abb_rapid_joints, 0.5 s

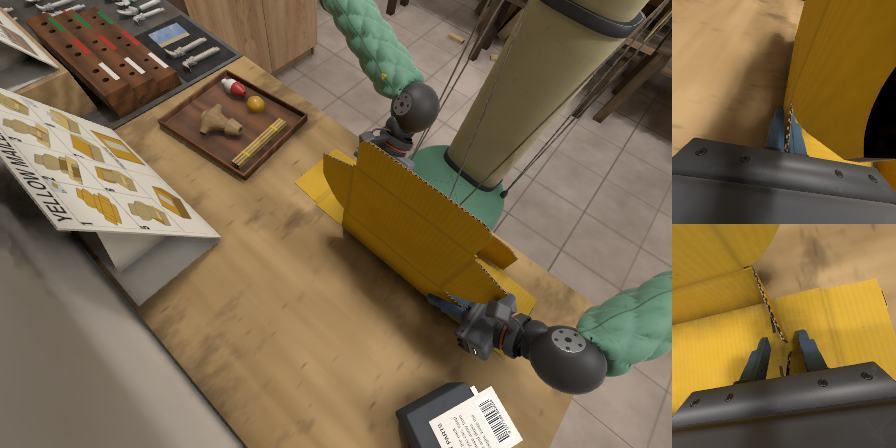R joints 42 28 -81 102 12 -72 74, 699 18 25, 57 6 -82, 11 -99 0, 40. L joints 19 39 -31 82 98 -65 -81, 744 272 30, 10 -81 -57, -99 -12 0, 2. Torso joints 889. Base. Camera 1007 244 612, -33 -32 -89, -76 65 5
T_ROB_R: MoveAbsJ [41.8,27.8,-81.1,102.2,12.0,-72.2,73.9], vmax, fine, tool0;
T_ROB_R: g_MoveTo 39.9;
T_ROB_L: MoveAbsJ [19.3,39.3,-31.1,82.4,97.9,-65.1,-81.1], vmax, fine, tool0;
T_ROB_L: g_MoveTo 2.5;
Set_torso [889.5];
Set_base [0.0,0.0,0.0];

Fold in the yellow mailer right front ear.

T_ROB_R: MoveAbsJ [42.2,26.2,-81.1,100.1,11.8,-71.8,73.6], vmax, fine, tool0;
T_ROB_R: g_MoveTo 0.0;
T_ROB_L: MoveAbsJ [19.2,39.3,-31.1,82.6,97.8,-64.9,-81.1], vmax, fine, tool0;
T_ROB_L: g_MoveTo 0.0;
Set_base [0.0,0.1,0.0];
